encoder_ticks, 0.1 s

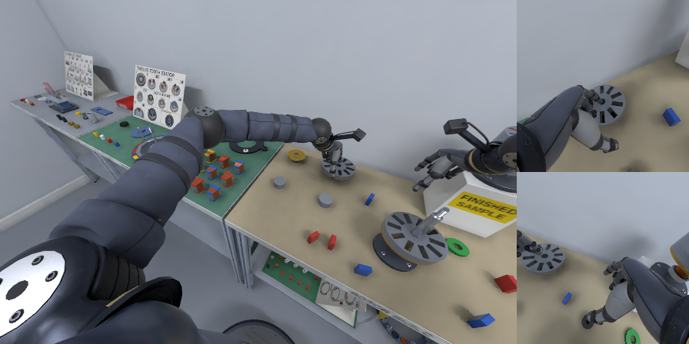R joints 113 44 -116 91 82 -47 66, 655 -202 163, 3 28 -96, 99 -13 -1, 56, tips 15 -2 124, 15 96 125, 7 43 74, -10 41 66, -22 40 59. L joints 93 20 -104 71 75 -42 65, 696 10 83, -3 -34 -94, -100 6 1, 57, tips 15 2 124, 15 -95 126, 6 -44 74, -10 -40 66, -21 -39 59. Torso joints 705. Base. Camera 123 38 521, 64 34 -69, 47 -88 0
3335,2554,723,3082,2985,1512,2795,56,15,-2,124,15,96,125,7,43,74,-10,41,66,-22,40,59,3107,2272,870,2854,2904,1566,2786,57,15,2,124,15,-95,126,6,-44,74,-10,-40,66,-21,-39,59,705,0,0,2048

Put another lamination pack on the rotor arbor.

3267,2447,743,2942,3027,1561,2732,56,15,-2,124,15,96,125,7,43,74,-10,41,65,-22,40,59,3080,2281,888,2758,2941,1585,2717,57,15,2,124,15,-96,126,6,-44,74,-10,-40,66,-21,-39,59,705,0,0,2048
